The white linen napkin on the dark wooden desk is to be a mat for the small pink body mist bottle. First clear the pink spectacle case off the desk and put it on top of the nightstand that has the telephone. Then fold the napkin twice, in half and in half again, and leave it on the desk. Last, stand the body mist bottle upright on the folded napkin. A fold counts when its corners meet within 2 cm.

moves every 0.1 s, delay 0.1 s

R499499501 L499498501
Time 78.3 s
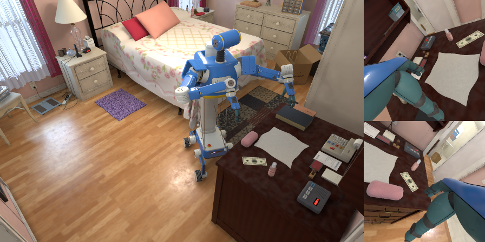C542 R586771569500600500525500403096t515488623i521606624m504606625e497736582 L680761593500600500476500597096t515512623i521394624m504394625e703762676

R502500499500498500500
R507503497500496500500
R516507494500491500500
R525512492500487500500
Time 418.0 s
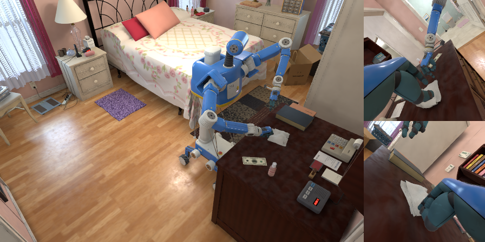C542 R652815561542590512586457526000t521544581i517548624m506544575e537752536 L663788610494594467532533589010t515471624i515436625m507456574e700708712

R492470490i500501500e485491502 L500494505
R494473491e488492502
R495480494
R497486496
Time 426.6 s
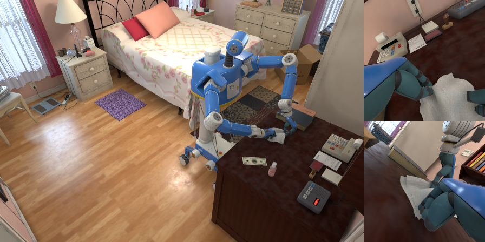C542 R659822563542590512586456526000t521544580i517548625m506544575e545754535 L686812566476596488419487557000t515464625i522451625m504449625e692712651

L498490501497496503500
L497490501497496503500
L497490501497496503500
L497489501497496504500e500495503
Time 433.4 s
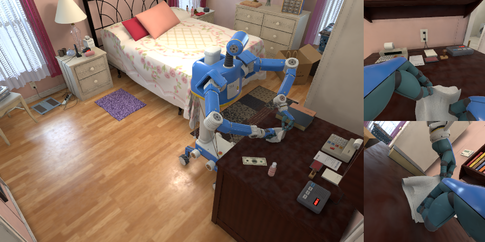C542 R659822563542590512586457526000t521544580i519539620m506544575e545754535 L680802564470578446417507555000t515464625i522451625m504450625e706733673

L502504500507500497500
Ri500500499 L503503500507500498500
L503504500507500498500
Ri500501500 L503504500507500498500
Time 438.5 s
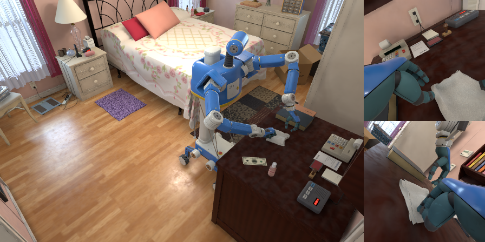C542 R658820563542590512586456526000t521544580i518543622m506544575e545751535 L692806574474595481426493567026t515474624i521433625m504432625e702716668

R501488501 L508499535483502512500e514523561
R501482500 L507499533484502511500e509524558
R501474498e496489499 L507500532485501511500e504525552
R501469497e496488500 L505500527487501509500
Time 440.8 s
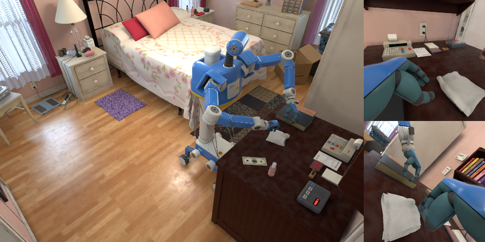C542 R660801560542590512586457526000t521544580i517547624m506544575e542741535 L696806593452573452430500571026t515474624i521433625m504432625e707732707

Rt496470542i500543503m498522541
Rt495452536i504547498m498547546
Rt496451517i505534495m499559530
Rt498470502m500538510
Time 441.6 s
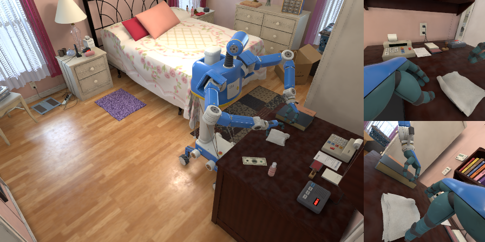C542 R660801560542590512586457526096t515489623i521606624m504605625e542741535 L696806593452573452430500571026t515474624i521433625m504432625e707732707

R504499502499498502500t500514501i500485501m500489500 L497499501t500496500i500505500m500505500
R510500504498495504500t500517501i500484501m500488500 L496499502499500500500
R518500506497492507500t500516501i500486501m500488500 L494500503499500501500t500496500i500505500m500505500
R523500508497489510500t500513500i500488500m500488500 L494501504499500501500t500496500i500505500m500505500
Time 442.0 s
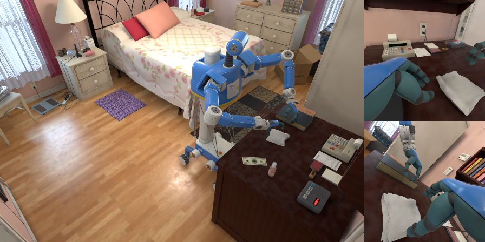C542 R661801561540591512587458528088t515495624i521597625m504600625e545743534 L695806593452573452430500571022t515472624i521435625m504435625e707733708

R528499510496487511500t500514500i500488500m500488500 L492500505499500501500t500496500i500505500m500505500
R529500511495486512500t500514500i500489500m500488500 L491501505498500502500t500496500i500505500m500505500
R529500511495486512500t500504500i500495500m500488500 L491500505t500496500i500506500m500506500
R529500510495487512500t500502500i500495500m500493500e553497512 L492501504499500501500t500496500i500506500m500506500
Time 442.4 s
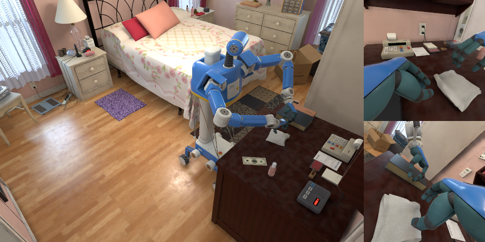C542 R672802564522597513585474546051t515516624i521579625m504583625e561746535 L692806595450571451430500571010t516467624i521442626m504442625e707736710

R528501510495487512500t500502500i500496500m500495500 L494500503499500501500t499496500i500506500m500506500
R527501510495487511500m500497500 L496500502t499496500
R522503509496488510500t500501500m500499500 L497498501t500496500
R517506507496490509500t500506499i500495499m500497499 Lt500495500
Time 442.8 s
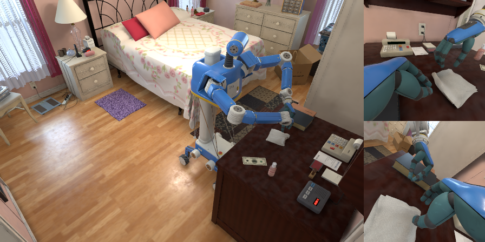C542 R683803568503600509577492563041t515519624i521574625m504575625e583746541 L690807596449570450430500571000t515462624i521448626m504449626e706738712

R512512505495493507500t500503500i500497500m500499500 Lt500499499i500502499m500501499
R510518504495495506500t501508499i500495499m500497499 Lt501494498i500506498m500503499
R507521502495497505500t500498500i500503500m500500501 Lt501489496i499509496m501504498
R504521502496498504500 Lt501495499i500504499m500501500
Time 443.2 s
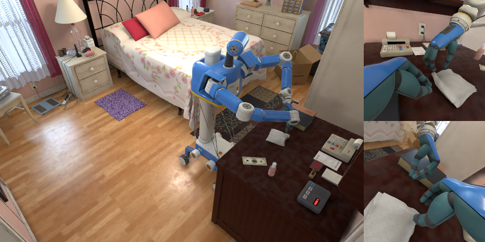C542 R689808570491600503570504572033t515523624i521570625m504573625e597747550 L690807596449570450430500571000t515460624i521449626m504450625e706738712

R501517501e509506509 Lt501497499i500502499
R499514500
R498511499
R498512501 Lt501497499
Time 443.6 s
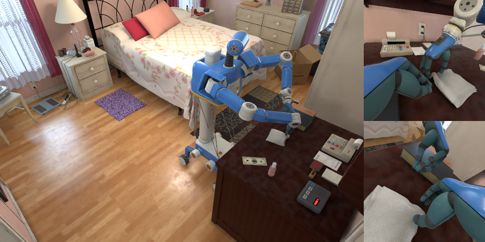C542 R690816571487599499568510573038t515521624i521573625m504573626e602750553 L690807596449570450430500571000t515460624i521451625m504451625e706738712

R499511500
R499510500 Lt501497499i500499500
R498505500
R498501501
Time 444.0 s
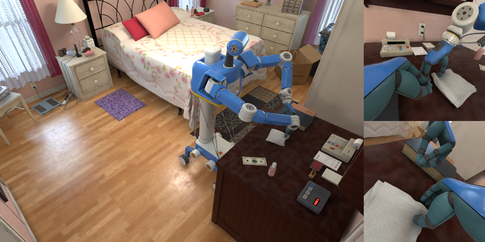C542 R690821571487599499568509573038t515521624i521573625m504573626e602753554 L690807596449570450430500571000t514461624i521452625m504451625e706738712

Rm500501500
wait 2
R498500500 Lt500496499
Rt500504500i500496500m500496500
hold
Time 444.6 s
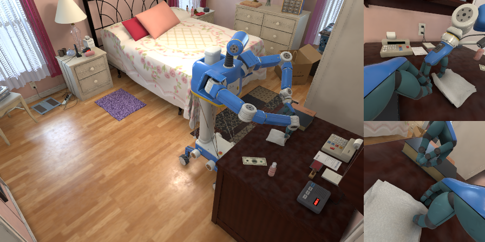C542 R690821571488599499568509573038t515520624i521573625m504573625e602753554 L690807596449570450430500571000t514461624i521452625m504451625e706738712

R497500499m500496500 Lt501497499
Rt500503500i500496500m500496500
Rm500496501
R497499499t500503501i500496501m500496501
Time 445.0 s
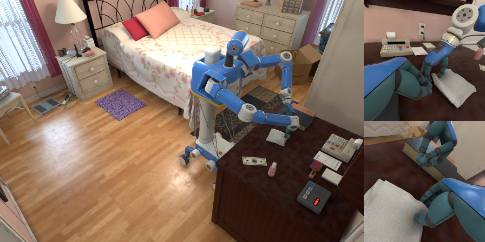C542 R690822570487599499568509573028t515525624i521568625m504568625e602754554 L690807596449570450430500571000t514461624i521452625m504451625e706738712

Rt500503500i500496500m500496500
Rt500504500i500495500m500495500
R498500499t500505500i500494500m500495500 Li501498500
R498499498m500496500
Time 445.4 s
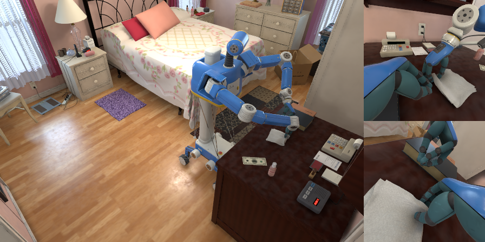C542 R690822570487599499568509573019t515528624i521563625m504562625e602754554 L690807596449570450430500571000t514461624i521452625m504451625e706738712

R497499499t500504500i500495500m500496500
R497499499t500505500i500494500m500496500 Li500498500
Rt500505500i500494500m500496501 Li500498500
Rt500505500i500493500m500496501 Li500498500
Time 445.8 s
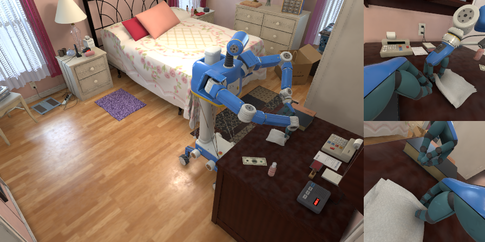C542 R689822570487599499568509573009t515533625i521558626m504557625e601754554 L690807596449570450430500571000t514461624i521452625m504451625e706738712

Rt500506500i500492499m500495500
Rt500507499i500491498m500494499
Rt500507499m500494499
Rt500503499i500495498m500494499
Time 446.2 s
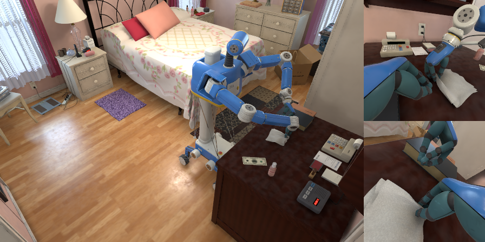C542 R689822570487599499568509573004t515535625i521554627m504553626e601754554 L690807596449570450430500571000t514461624i521452625m504451625e706738712

R498499499t501507498i499494498m500498499
R497494499500500498500t501514496i499490496m500496497
R495488500500500496500t502520494i498487495m500495497
R494483501501500494500t502520493i498486495m501493497
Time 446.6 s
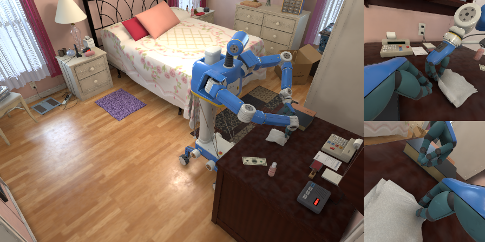C542 R689820570489599499568509573001t515536625i521551626m504552626e600753553 L690807596449570450430500571000t514461624i521452625m504451625e706738712

R493480501501500493500e484491487
R492480500501500493500t503520493e485491488
R491481500501500494500e485493489 Lt500498499
R490483500501500494500e483495489
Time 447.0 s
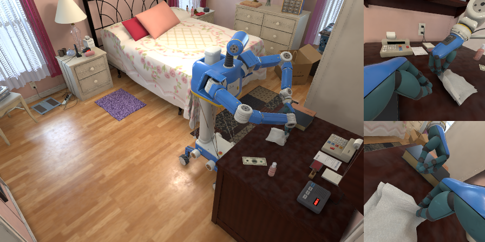C542 R687814570497600500569502573000t514535625i519549625m505552626e594750547 L690807596449570450430500571000t514461624i521452625m504451625e706738712

R490484500501500493500e481497489
R489484499501500493500e482498490
R487485499502499493500e480498490
R487485499502499494500
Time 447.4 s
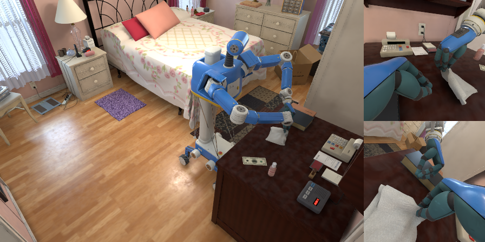C542 R683807570507600501569494573000t514535625i519549625m505552626e586747543 L690807596449570450430500571000t514462624i521452625m504451625e706738712

R487486498501500494500
R489486499501500494500
R490489499501500495500 Lt501497499
R493493500
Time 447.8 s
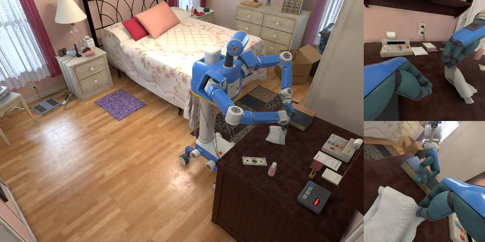C542 R679802569516599503567487573000t514535625i519549625m505552626e577746539 L690807596449570450430500571000t514461624i521452625m504451625e706738712

R497496500501500499500
hold
R499499500
hold
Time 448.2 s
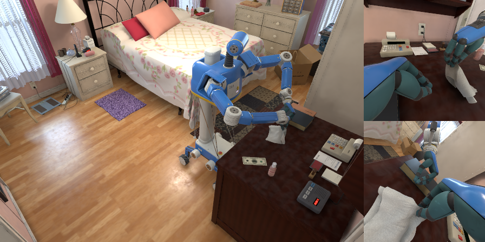C542 R678801569517598504567485573000t514535625i519549625m505552626e575746538 L690807596449570450430500571000t514461624i521452625m504451625e706738712

hold
hold
R498499500
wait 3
L499501498498502499500
R499498500 L500503495496504498500
